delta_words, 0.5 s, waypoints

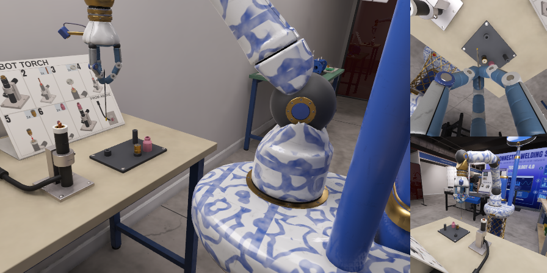R -266 189 822, 0 100 1, 32 -1 95, 0, tips 0 -6 146, 6 4 147, -8 5 146. Camera 450, 3 38 92, 100 -7 0

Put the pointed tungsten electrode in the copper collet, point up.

R left 62 up 50 near 151 tipnear 1t500504498i494498497m505497497
